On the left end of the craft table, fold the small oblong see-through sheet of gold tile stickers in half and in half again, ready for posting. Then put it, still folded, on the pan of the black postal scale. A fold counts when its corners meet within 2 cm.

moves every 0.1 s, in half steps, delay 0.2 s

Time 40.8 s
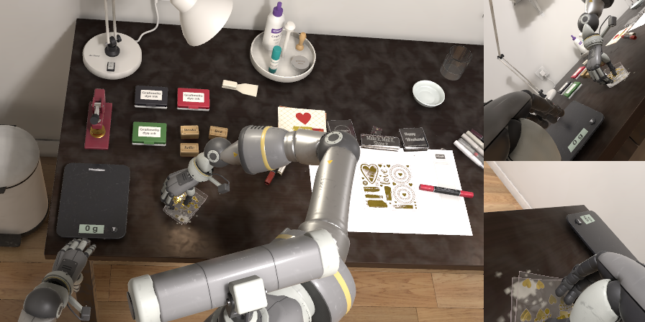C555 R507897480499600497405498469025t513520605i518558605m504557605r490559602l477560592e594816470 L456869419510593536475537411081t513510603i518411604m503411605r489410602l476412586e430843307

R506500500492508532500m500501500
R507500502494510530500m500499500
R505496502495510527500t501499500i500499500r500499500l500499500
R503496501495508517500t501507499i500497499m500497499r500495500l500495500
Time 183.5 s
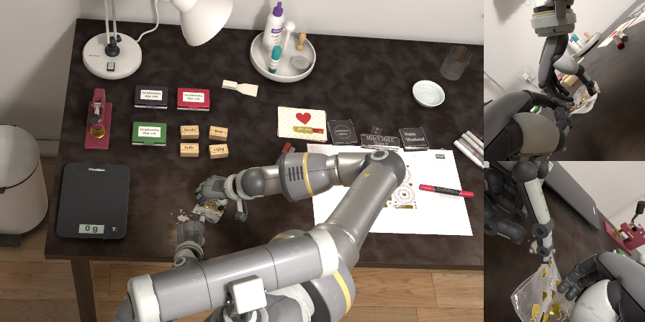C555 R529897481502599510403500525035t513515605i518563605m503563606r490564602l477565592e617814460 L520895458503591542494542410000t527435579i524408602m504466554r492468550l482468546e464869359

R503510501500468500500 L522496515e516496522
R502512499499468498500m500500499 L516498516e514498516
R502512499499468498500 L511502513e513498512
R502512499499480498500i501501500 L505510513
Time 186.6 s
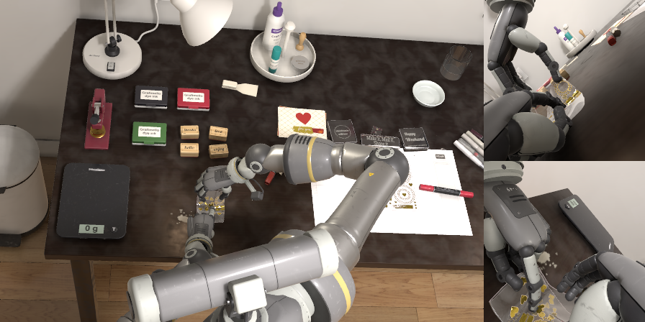C555 R529885485497600505401498488031t513518604i518562606m503562605r490559602l477561592e619811459 L526904467504590543494543410000t528434579i525408601m504466554r492468550l482468546e474870365

R489492548495476510500t500504500i500497500m500498500r500497500l500497500
R494510536496480508500t500501500i500498500m500499500r499500500l501500500
R495520529498482507500t500502500i500498500r500501500l501500500
R495524529498482507500t500499500m500499500l500501500
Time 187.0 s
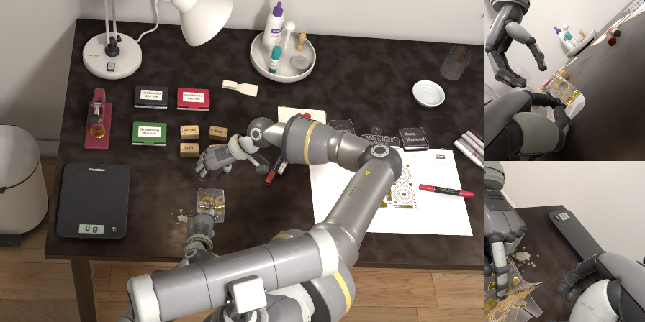C555 R528883493490600500404491474028t513520604i518560606m503561605r490558602l477561592e614813462 L526904467504590543494543410000t528434579i524408602m504466554r492468550l482468546e474870365

R497538522498478507500
R499550515498476507500e459526517
R499534509498484505500
hold
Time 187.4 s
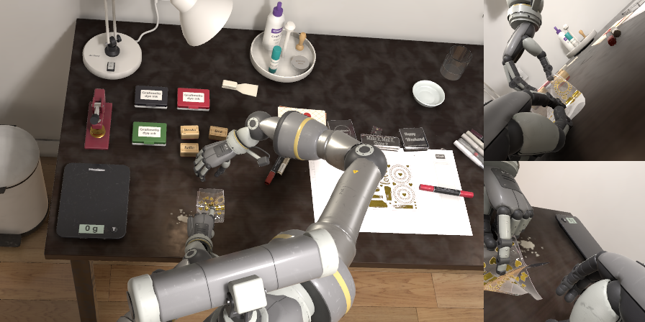C555 R527892498484599496411484457028t513519604i518559606m503560605r490560602l477562592e606819466 L526904467504590543494543410000t528434580i524408602m504466554r492468550l482468546e474870365

R500502500
hold
hold
hold
R504508499506514492500t500503500i500497500m500497500r500497500l500497500 Lt499502501
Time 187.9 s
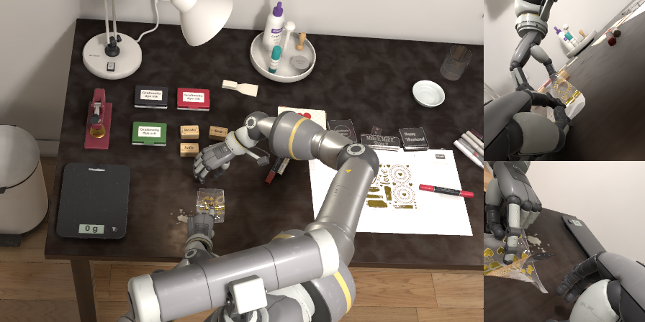C555 R526892498484599496411484457028t513519604i518559606m503560605r490560602l477562592e604819466 L526904467504590543494543410000t528434579i524408602m504466554r492468550l482468546e474870365

R505514496510526486500t500504500m500499500r500494500l500494500
R503510497507528485500t500501500i500498500r500498500l500499500
R501508496505528485500t500502500i500496500m500497500r500497500l500498500 Lt500502502
R501506496504528486500i500498500m500499500l500498500
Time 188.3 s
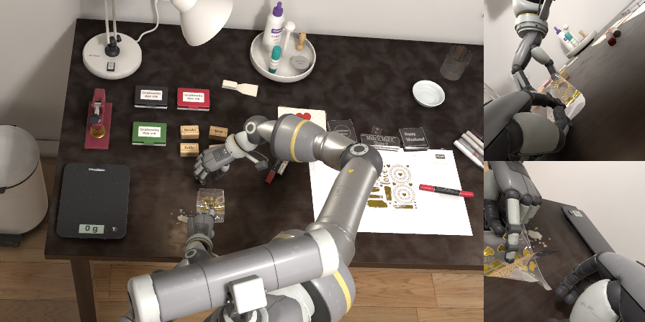C555 R527894498491600502406492467023t513522604i518557606m503558605r490556602l477558592e607817465 L526904467504590543494543410000t527435579i524408602m504466554r492468550l482468546e474870365

R501506496504526486500t500506499i500496499m500498500l500497500
R501506496502524489500t500502500i500498500m500498500 Lt500502503
R501504496501522491500m500499500
R500504494499520492500t500504499i500497499m500498499
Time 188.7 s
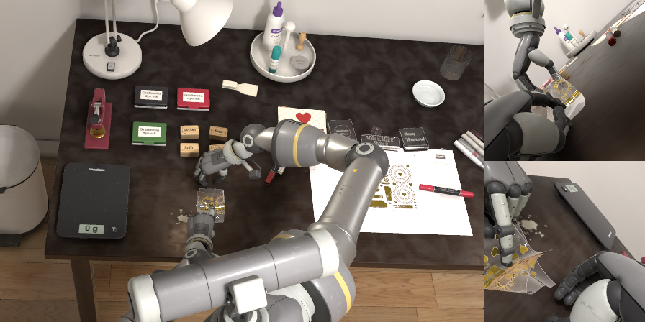C555 R528895497503600506401504489016t513525604i518553605m503556605r490554602l476556592e609815465 L526904467504590543494543410000t527435579i524408602m504466554r492468550l482468546e474870365

R500504494499518492500t500501500i500500499m500498500
R500502489499518492500t500502500i500499500m500499500 Li499503502
R501500485499520490500t500498501i500502501
R502496480498520488500t500501500i500501500r500498500l500498500
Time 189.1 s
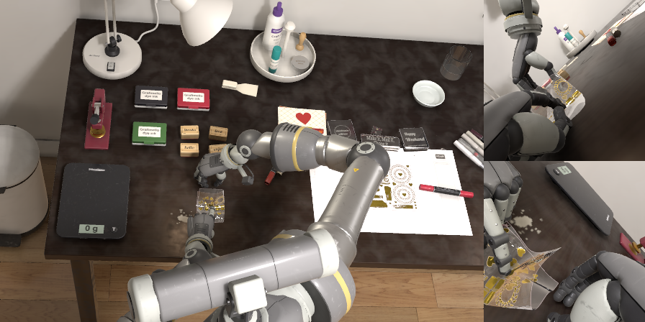C555 R528896495509599505400509502013t513527604i518552604m503554605r490554602l476556592e609814464 L526904467504590543494543410000t527435579i524408602m504466554r492468550l482468546e474870365

R501494478498516488500t500497500i500503500m500501500r500502500l500502500 Li499503501
R501490478500506494500i500503500 Li499504501
R502488476501496504500t500497500m500501500 Lt501502502
R501486474502486512500t500496500i500503500m500503500r500503500l501503500 Li500504501
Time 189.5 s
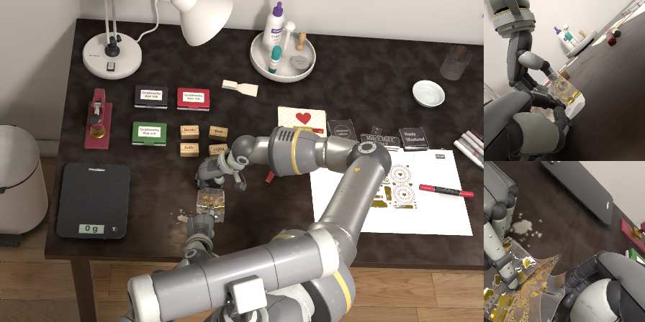C555 R529894490518598502403517514017t513525604i518555605m503555605r490555602l476557592e610814464 L526904467504590543494543410000t527435579i524407602m504466554r492468550l482468546e474870365

R503488473502478516500t500498500i500502500
R503490473499478522500t500496500i500503500m500504500r500504500l500504500 Li500504501
R503494478498482520500
R500496487500490513500i500502500
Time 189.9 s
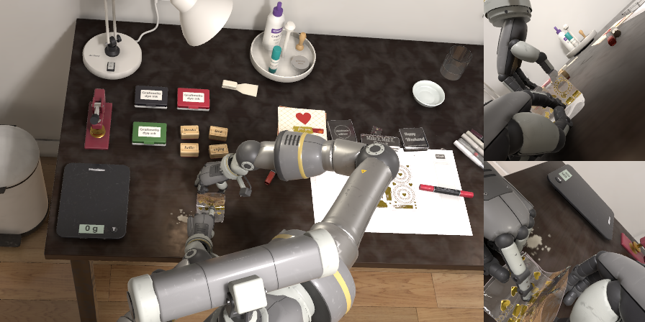C555 R529892485508600505400508503023t512522604i518557605m503557605r490558602l477559592e616812461 L526904467504590543494543410000t528435579i524407602m504466554r492468550l482468546e474870365

Li499504501
R500502500
hold
Lt500501502
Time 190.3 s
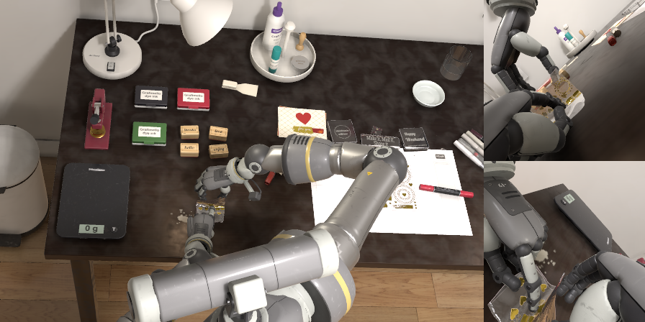C555 R529891483499600505400499497027t512519604i518559605m503560605r490560603l477562592e617811460 L526904467504590543494543410000t528435579i524408602m504466554r492468550l482468546e474870365

hold
R501500497502500499500 L498510501503500501500
R501500491504500501500 L498512501507500502500t500502502e504508492
R500502487506500500500t500499500i500501500m500501500r500501500l500501500 L498514501511498500500e507512489
R500504487 L499516503513498500500e513518483
